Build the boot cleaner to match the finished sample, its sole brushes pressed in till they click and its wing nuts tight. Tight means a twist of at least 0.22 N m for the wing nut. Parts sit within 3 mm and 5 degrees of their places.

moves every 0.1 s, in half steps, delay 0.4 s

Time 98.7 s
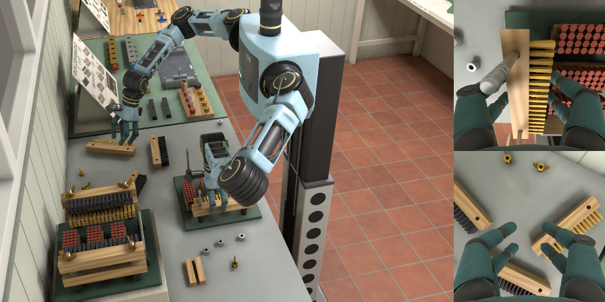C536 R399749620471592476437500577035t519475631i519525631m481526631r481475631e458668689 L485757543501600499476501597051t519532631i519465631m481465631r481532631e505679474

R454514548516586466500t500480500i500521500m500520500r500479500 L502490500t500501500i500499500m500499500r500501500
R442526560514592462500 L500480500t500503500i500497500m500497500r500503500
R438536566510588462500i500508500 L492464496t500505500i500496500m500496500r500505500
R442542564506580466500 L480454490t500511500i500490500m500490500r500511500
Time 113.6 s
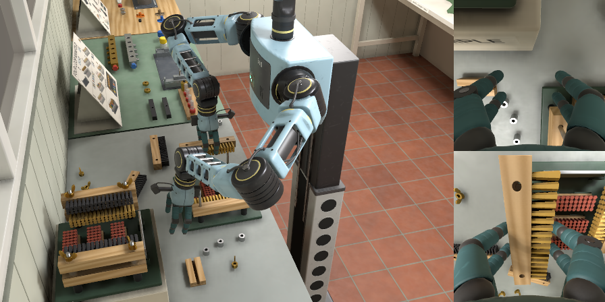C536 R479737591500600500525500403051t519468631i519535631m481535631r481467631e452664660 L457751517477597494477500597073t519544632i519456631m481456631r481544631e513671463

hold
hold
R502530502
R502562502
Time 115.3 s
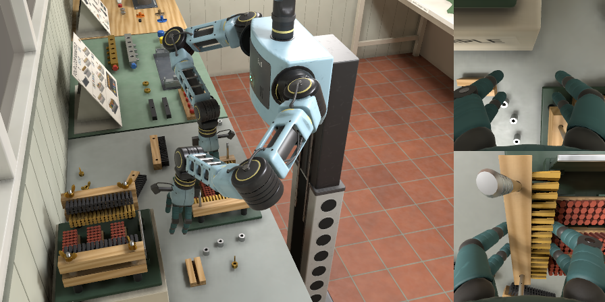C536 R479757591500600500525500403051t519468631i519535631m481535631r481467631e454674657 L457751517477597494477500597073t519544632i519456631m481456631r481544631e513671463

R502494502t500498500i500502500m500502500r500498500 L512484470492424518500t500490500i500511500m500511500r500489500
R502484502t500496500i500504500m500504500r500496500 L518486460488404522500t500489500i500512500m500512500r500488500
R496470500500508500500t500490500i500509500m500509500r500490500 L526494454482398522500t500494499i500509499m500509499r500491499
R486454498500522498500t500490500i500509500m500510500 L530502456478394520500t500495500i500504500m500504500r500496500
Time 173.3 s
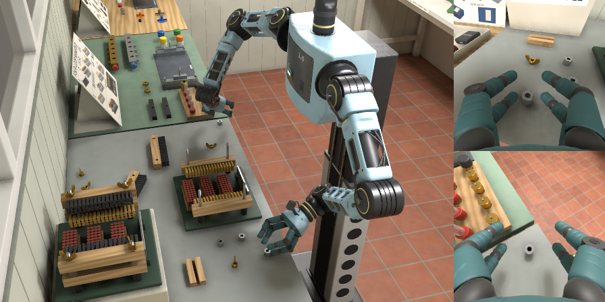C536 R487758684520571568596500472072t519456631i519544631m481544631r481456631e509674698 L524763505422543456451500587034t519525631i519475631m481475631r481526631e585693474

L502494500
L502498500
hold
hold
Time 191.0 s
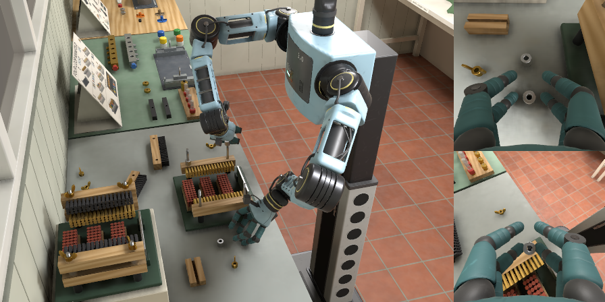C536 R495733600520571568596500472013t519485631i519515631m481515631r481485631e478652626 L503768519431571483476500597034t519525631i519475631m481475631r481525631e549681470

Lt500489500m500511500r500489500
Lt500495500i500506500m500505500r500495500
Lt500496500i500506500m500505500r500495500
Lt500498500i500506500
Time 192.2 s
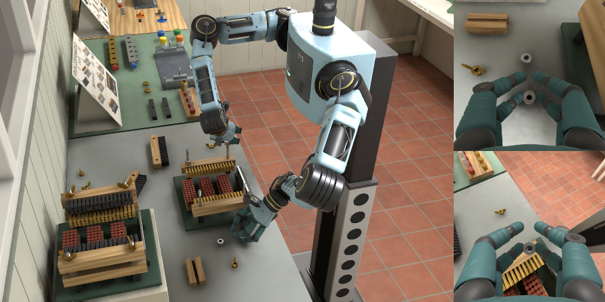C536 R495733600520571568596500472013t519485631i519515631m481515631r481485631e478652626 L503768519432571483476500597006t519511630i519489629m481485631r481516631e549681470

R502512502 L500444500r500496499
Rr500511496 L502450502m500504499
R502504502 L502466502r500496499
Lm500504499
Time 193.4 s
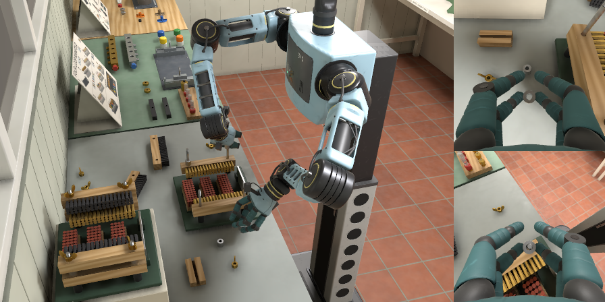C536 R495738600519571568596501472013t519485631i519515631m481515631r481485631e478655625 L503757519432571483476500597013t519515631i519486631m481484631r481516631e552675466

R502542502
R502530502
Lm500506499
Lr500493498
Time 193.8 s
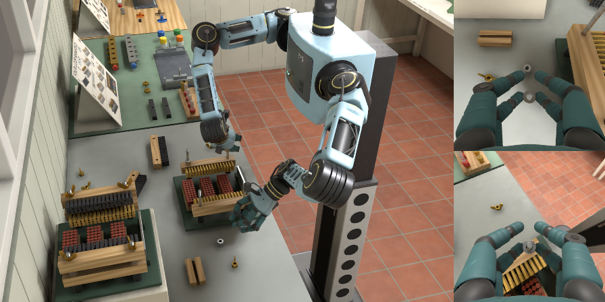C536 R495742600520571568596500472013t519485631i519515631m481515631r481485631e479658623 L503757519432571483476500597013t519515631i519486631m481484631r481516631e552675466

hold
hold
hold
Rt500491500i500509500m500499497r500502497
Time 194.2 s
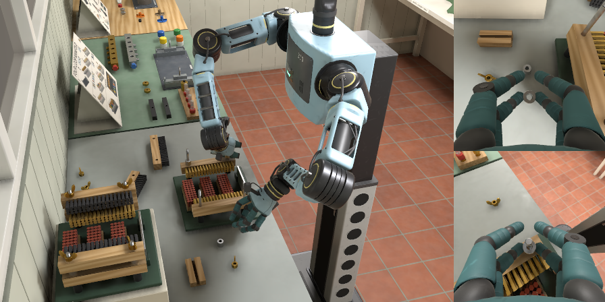C536 R495748600520571568596500472013t519485631i519515631m481515631r481485631e479662622 L503757519432571483476500597013t519515631i519486631m481485631r481516631e552675466

R500498500t500479500i500521500m500513498r500487498 Lm500507497r500493497
R498490494t500471500i500531500m500529499r500471499
R496480484t500477500m500530500r500470500 L502496502500496500500
R490464470498492500500t500488499m500521500r500479500 L512480496500472500500r500492497
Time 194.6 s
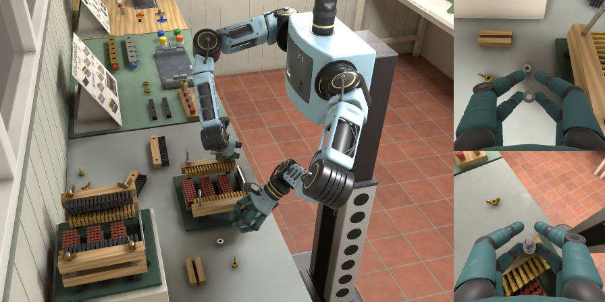C536 R495749600520571568596500472014t519485631i519515631m481515631r481485631e479662622 L503757519432571483476500597013t519515631i519486631m481484632r481516631e552675466

R478448458496478500500t500496499m500510500r500490500 L522460490500446500500
R454432454488448502500 L534446486500420502500
R434426460484424502500m500501501 L538442488500408502500
R432438476484422502500 L536448496498418500500m500508497
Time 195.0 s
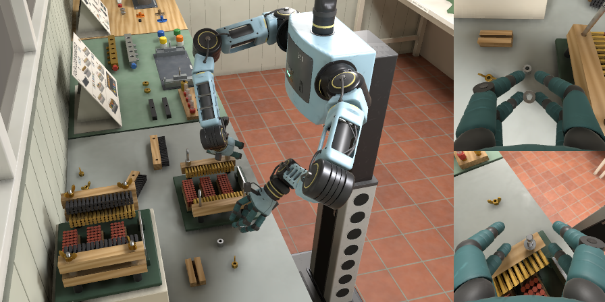C536 R495747598519571568596501472072t519455632i519543632m481541631r481459631e480661621 L503756519432571482474500597013t519515631i519486631m481485631r481516631e552675467

R440458494486432500500 L528458504498436500500
R450474506488444498500 L520468512500450498500e444508534
R454480510490448498500 L516472510500456500500e400458542
R446484516488440496500 L514464518500452500500m500508498r500491498e358414563
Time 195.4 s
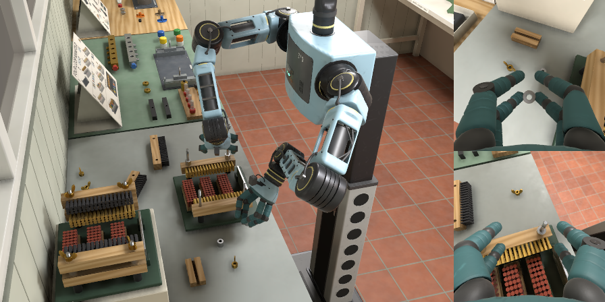C536 R486736590499576565600500502078t519453631i519547631m481547631r481453631e480654618 L508748515446571455436499577013t519515631i519486631m481485631r481515631e549680470

R428488528486422492500 L514444532496442500500e346392589
R414492542484404488500 L510426562494444498500e359398613
R410498552484396486500 L500418600494460498500e379408635
R416506556484396484500e497498658 L489428624r500491497e403418648
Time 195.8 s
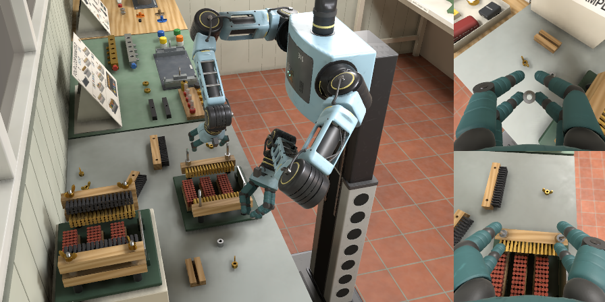C536 R476731590478580556593500536078t519453631i519547631m481547631r481453631e479645622 L512743517461572442416499555013t519515631i519486631m481485631r481515631e540682475

R424512556488400482500e507536676 L479448628m500509497e429422648
R430518556490404482500e519556672 L477472612e449434632
R434522556494410484500e531554646 L478496584e472448606
R440524552498416484500e537550620 L486506552r500491496e484466574
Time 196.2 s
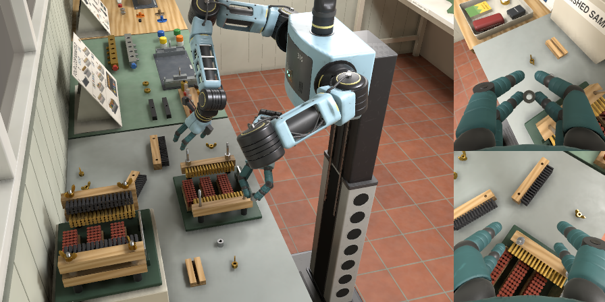C536 R461731595461587531561499579078t519453631i519547631m481547631r481453631e478638637 L513732527478571433405499531013t519515631i519486631m481484632r481515632e516666492

R446524550500420484500 L494508524m500509496
R452526546502424484500
R456528544502426486500e526528550
R460530544504426486500
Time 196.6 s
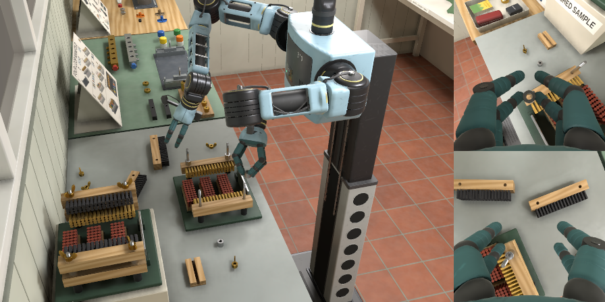C536 R449734604462592504510500600078t519453631i519547631m481547631r481453631e480644664 L509728545480570431404500529013t519515631i519486631m481485632r481515632e506655515

R462532546506426488500
R466532544508426488500
R468534542510424488500 Lm500510496
R470538542512420488500 Lm500510497
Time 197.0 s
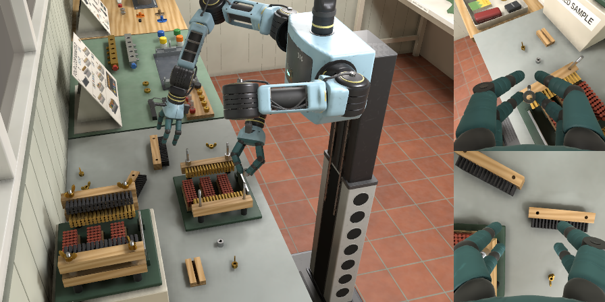C536 R441739611472596490465500594078t519453631i519547631m481547631r481453631e485649677 L508728547480570432404500528013t519515631i519486631m481485631r481515631e505652520

R474542542514416490500
R476546542516410492500 Lr500490496
R480550544518404494500
R486552540520400496500
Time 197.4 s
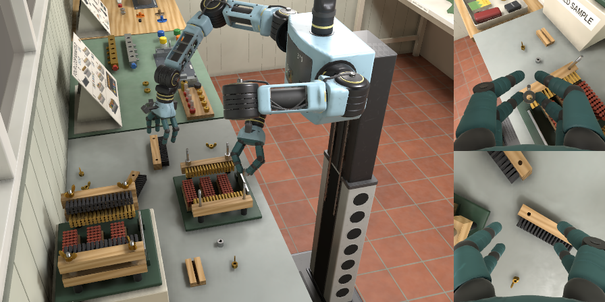C536 R435745619486598486429500570078t519453631i519547631m481547631r481453631e486653679 L508728548480571432404500529013t519515631i519486631m481485631r481515631e505653520

R492550532522402498500
R496540522520418500500
R500522512512448500500
R502508504506476502500
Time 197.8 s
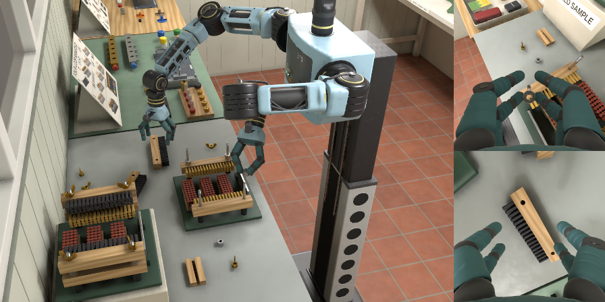C536 R430753626497599490403500524078t519453631i519547631m481547631r481453631e484659674 L508728547480571432404500529013t519515631i519486631m481485631r481515631e505653520

hold
hold
hold
Lm500511496
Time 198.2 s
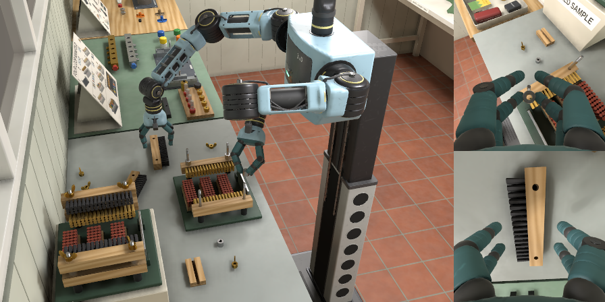C536 R429760630501600499402500481078t519453631i519547631m481547631r481453631e482663669 L508728547480571432404500529013t519515631i519486631m481485631r481515631e505653520

hold
R502498496 L502500496
R504496494 L502500494r500490496
hold
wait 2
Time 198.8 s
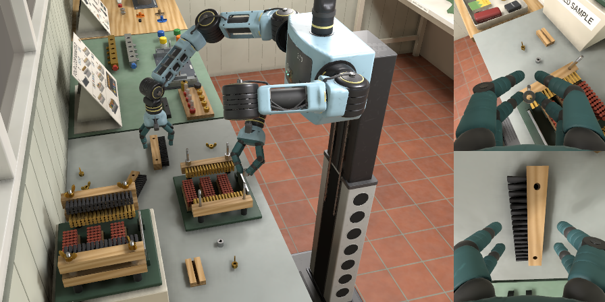C536 R429760631500600500402500480078t519453631i519547631m481547631r481453631e482663669 L508728547480571432404500529013t519515631i519486631m481485631r481515631e505653520

R502500498 L502500496
R504516500 L498504480e502482496
R506532502e496516482 L494510466e504468488
R508544502 L494514468r500489496e502474490
R506546500 L496514480e500486496
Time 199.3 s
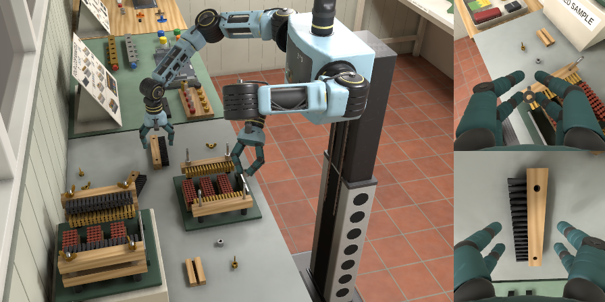C536 R429760630500600500402500480078t519453631i519547631m481547631r481453631e482663669 L508729547480571432404500529013t519515631i519486631m481485631r481515631e505652519

R504538498500500500500 L500518492
R504526500 L502520498
Lm500512495
L504508500
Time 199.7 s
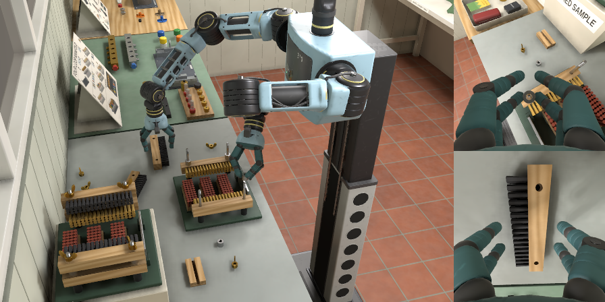C536 R430764630500600500402500480078t519453631i519547631m481547631r481453631e481665667 L507730543480570432404500529013t519515631i519486631m481485631r481515631e505649518

hold
hold
hold
hold
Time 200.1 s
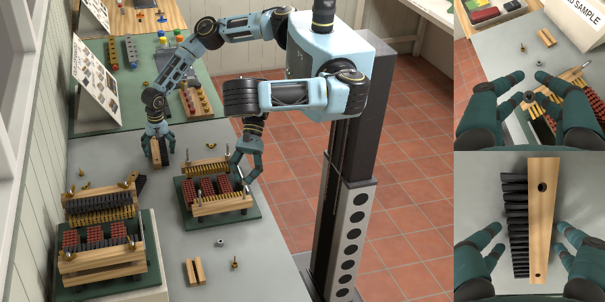C536 R430770630500600500402500480078t519453631i519547631m481547631r481453631e481668664 L507733542480570432404500528013t519515631i519486631m481485631r481515631e505650519

Rt500507500i500494500m500495500r500507500 L502510498m500511496
Rt500513500i500488500m500489500r500513500 L502520498
Rt500512500i500488500m500489500r500513500 L502526498
R502498498t500512500i500488500m500489500r500512500 L504522498
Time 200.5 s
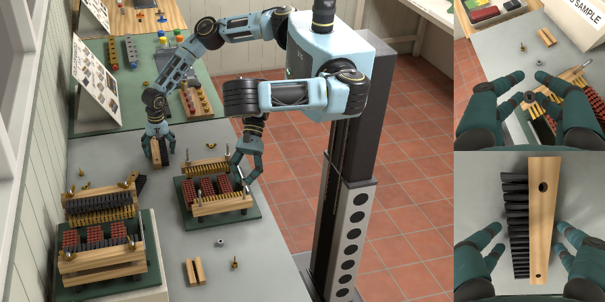C536 R430770630500600500402500480078t519453631i519547631m481547631r481453631e481668664 L507734542480571432404500528013t519515631i519486631m481485631r481515631e505650519

Rt500512500i500488500m500488500r500512500 L504514498m500512496
Rt500504499i500494499m500494499r500506499 Lr500488496
Rt500512497i500479496m500479496r500519496 L502502500
Rt500521494i500465490m500466490r500532490
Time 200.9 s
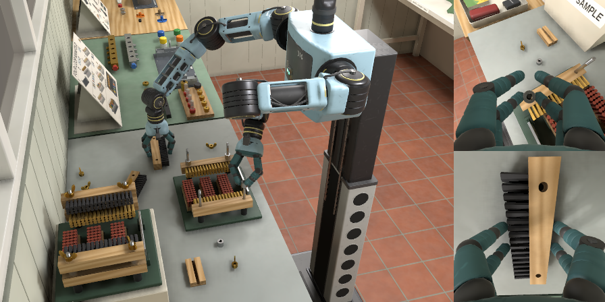C536 R430770630500600500402500480058t519464631i519538631m481539632r481463631e481668664 L507736542480570432404500528013t519515631i519486631m481485631r481515631e505652520

R502492498t500524493i500461487m500462487r500536487
R502482500i500462487
R504466500
R504452500
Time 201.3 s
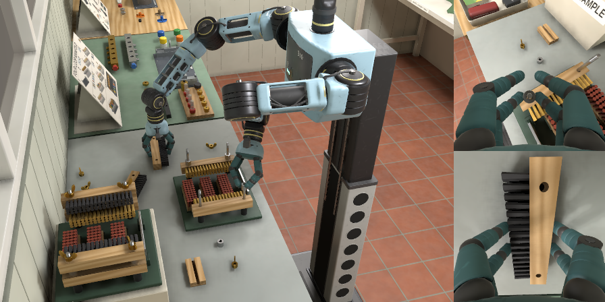C536 R430770630500600500402500480052t519467631i519536631m481536631r481467631e481668664 L507738542480570432404500528013t519515631i519486631m481485631r481515631e505653520

R504442498
R502444498
R502458498
hold
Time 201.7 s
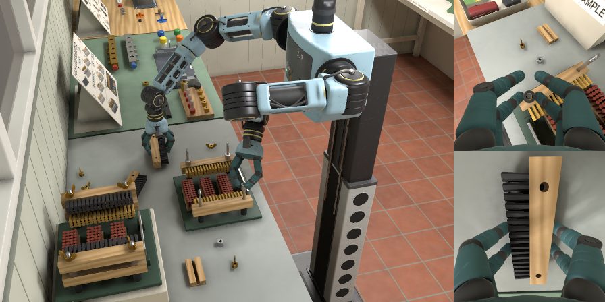C536 R430767631500600500402500480051t519468631i519535631m481535631r481468631e481667665 L507738542480571432404500529013t519515631i519486631m481485631r481515631e505653520

Lr500487495
hold
hold
L502516498
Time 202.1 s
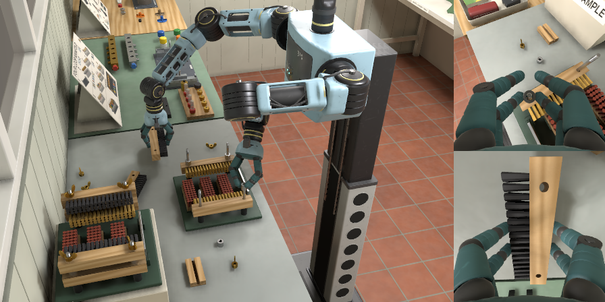C536 R430759630500600500402500480051t519468631i519535631m481535631r481468631e482661669 L507738542480571432404500529013t519515631i519486631m481485631r481515631e505653520

L502536498
L504550498
L504550498
L504540500
L504526498502500500500
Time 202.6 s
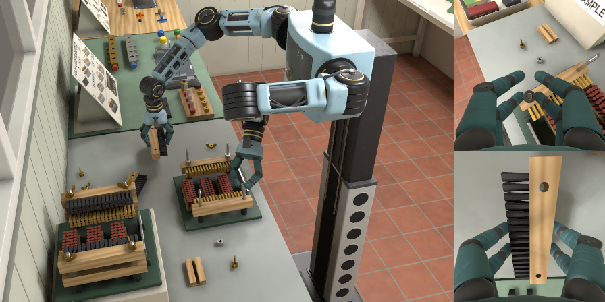C536 R430758630500600500402500480051t519468631i519535631m481535631r481468631e482661669 L507738542480571432404500529013t519515631i519486631m481485631r481515631e505654520

L502514500
Lr500487494
hold
Lm500512495
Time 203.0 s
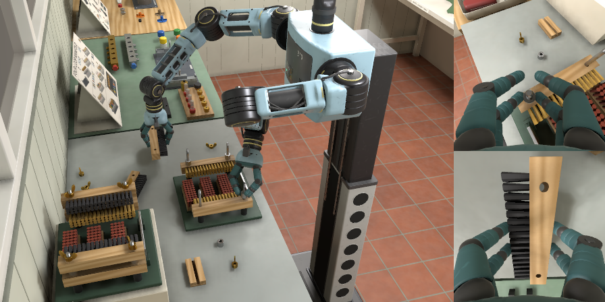C536 R430758630500600500402500480051t519468631i519535631m481535631r481468631e482661669 L507747542480570432404500528013t519515631i519486631m481485631r481515631e505659523

Lr500487495
hold
Lt500511500i500489500m500500496r500499496
L504498500m500498497r500501497
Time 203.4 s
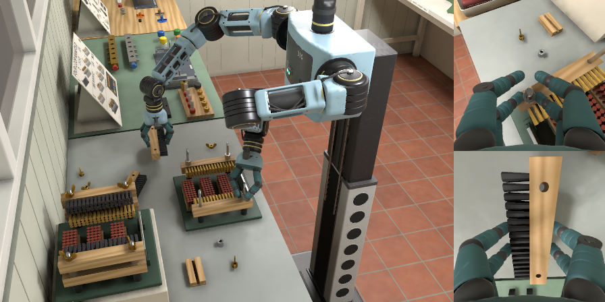C536 R430758630500600500402500480051t519468631i519535631m481535631r481468631e482661669 L507749542480571432404500528013t519515631i519486631m481485631r481515631e505660523

L506494504m500497497r500502497
L508486510m500496499r500503499
L506476506m500495501r500505501
L500466490m500494502r500507502
L492464452500504500500m500495502r500507502
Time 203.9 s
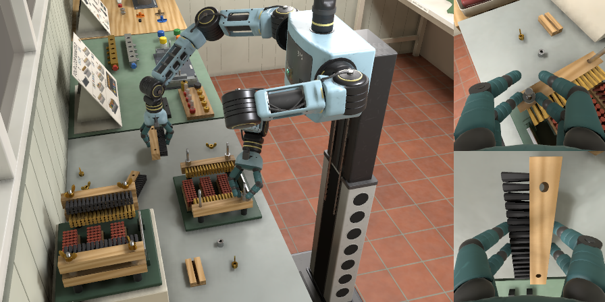C536 R430758630500600500402500480051t519468631i519535631m481535631r481468631e482661669 L507749542480571432404500528028t519523631i519479631m481483629r481516629e505660523

L486466404500510500500m500496502r500505502
L489476366500522500500
L499488346500532500500e537444376
L517504352498540500500e555482358
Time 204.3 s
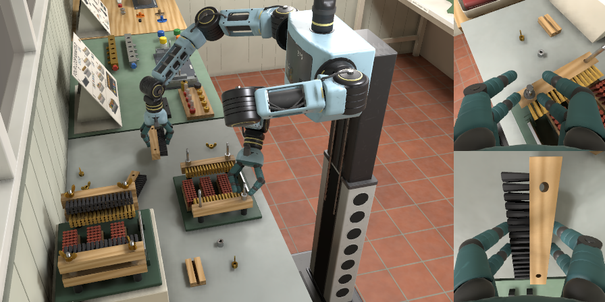C536 R430758631500600500402500480051t519468631i519535631m481535631r481468631e482661669 L507745543480571432404500529035t519526631i519475631m481478629r481521629e505658522

Re498504496 L535520372500544500500e595544322
L542532404500540500500e621580327
L540538434498532502500e615584367
L528532460496520504500e582564422
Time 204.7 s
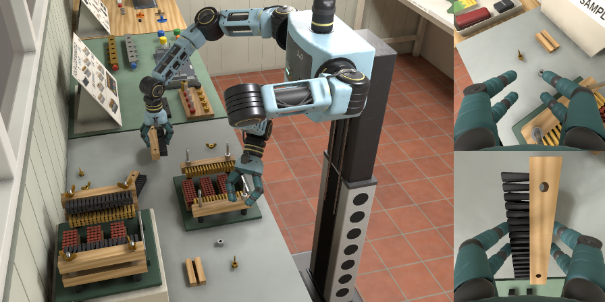C536 R430758630500600500402500480051t519468631i519535631m481535631r481468631e482661669 L505741524473571435408500539035t519526631i519475631m481475631r481525631e508648507

hold
L506508496
L502502502500502500500
hold
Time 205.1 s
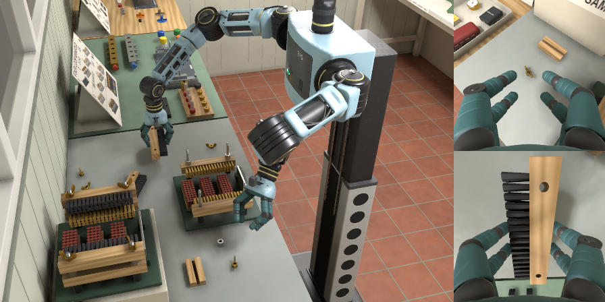C536 R430758630500600500402500480051t519468631i519535631m481535631r481468631e482661669 L510745506459572444419500559035t519526631i519475631m481474631r481525631e525657480

hold
hold
B506498500
B517495500
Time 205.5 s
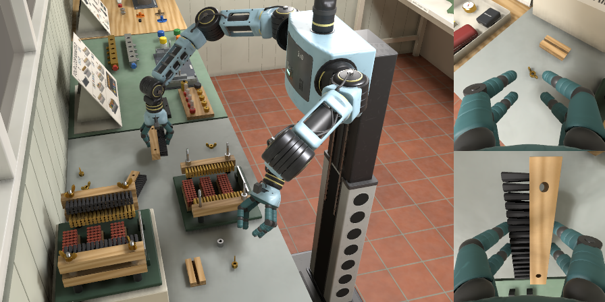C536 R430758630500600500402500480051t519468631i519535631m481535631r481468631e482661669 L511748504456571445422500562035t519526631i519475631m481474631r481525631e530661475

L498500500 B529492500
B538490500
B545488499
B547487499
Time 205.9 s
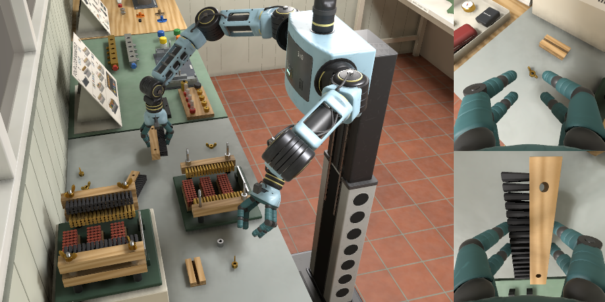C536 R430758630500600500402500480051t519468631i519535631m481535631r481468631e481661669 L511748504456571445422500563035t519526631i519475631m481474631r481525631e530661475

B545487500
B540489500
B532491500
B521494500
